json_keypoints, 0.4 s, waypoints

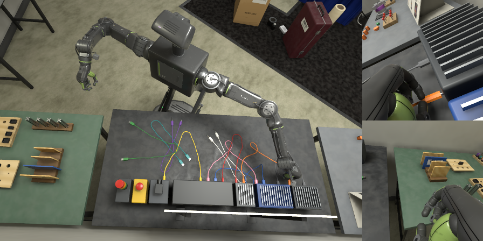R 359 -346 232, 4 38 -93, 100 -7 1, 4, tips 17 33 106, 18 61 108, 6 44 74, -10 40 66, -21 39 59. L 175 877 43, 20 14 -97, 55 -84 -1, 0, tips 16 -37 107, 19 -53 108, 7 -45 63, -10 -43 56, -22 -42 51. Base. Camera 677 361 1258, -37 -16 -92, -51 86 6
{"right": {"points": [354.0, -391.7, 342.6, 346.6, -345.7, 231.4, 370.4, -347.3, 231.7], "thumb": [17.2, 33.3, 106.4], "index": [18.1, 60.9, 107.9], "middle": [6.3, 43.6, 74.1], "ring": [-9.8, 40.1, 66.0], "little": [-21.5, 39.2, 59.4]}, "left": {"points": [151.5, 860.4, 160.0, 180.5, 868.3, 43.3, 169.6, 885.1, 43.5], "thumb": [16.4, -37.4, 106.8], "index": [18.9, -53.0, 108.2], "middle": [6.8, -44.7, 63.0], "ring": [-10.1, -43.2, 56.3], "little": [-21.8, -41.6, 51.3]}, "base": [0.0, 0.0, 0.000]}

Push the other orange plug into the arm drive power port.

{"right": {"points": [354.2, -391.6, 342.6, 346.8, -345.6, 231.4, 370.7, -347.2, 231.7], "thumb": [17.2, 33.2, 106.4], "index": [18.0, 61.0, 108.0], "middle": [6.2, 43.6, 74.0], "ring": [-9.9, 40.3, 65.5], "little": [-21.3, 39.2, 59.5]}, "left": {"points": [156.6, 854.7, 158.5, 191.6, 868.9, 44.2, 179.1, 884.5, 44.0], "thumb": [18.6, -46.3, 101.9], "index": [20.8, -45.0, 103.2], "middle": [6.8, -44.7, 62.7], "ring": [-10.2, -43.2, 55.7], "little": [-22.0, -41.6, 51.5]}}
